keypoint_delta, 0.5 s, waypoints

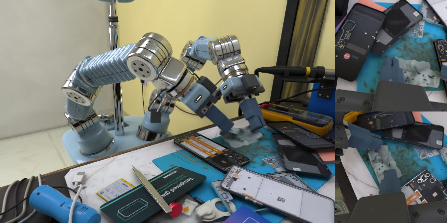R 133 214 494, 75 66 6, 17 -11 -98, 0. L 222 229 538, 30 71 -64, -91 0 -42, 2. Camera 1031, 1 35 94, 100 -2 0

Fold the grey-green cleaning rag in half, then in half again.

R500500500499500505501499496 L500500500504500502496500498
